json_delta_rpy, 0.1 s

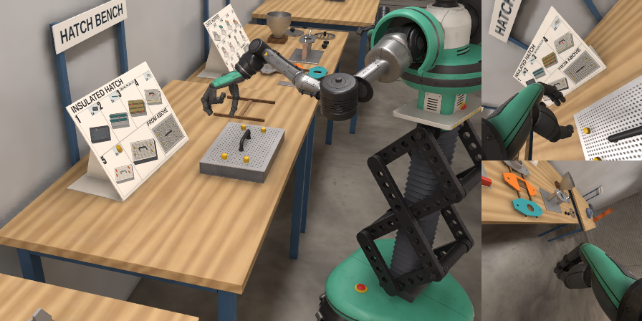R 490 -478 137, -14 -35 -93, 85 -53 7, 0, tips 15 48 122, 24 51 126, 5 46 123, -10 43 56, -22 42 51. L 429 534 178, -11 25 -96, -82 -57 -6, 50, tips 15 -14 124, 24 -79 125, 7 -79 126, -10 -40 66, -21 -39 59. Base. Camera -646 1579 831, 60 -64 -48, -72 -69 1

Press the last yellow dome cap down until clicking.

{"left": {"position": {"x": -0.1, "y": 1.3, "z": -0.1}, "rotation": {"roll": -0.2, "pitch": 0.0, "yaw": -0.1}}}
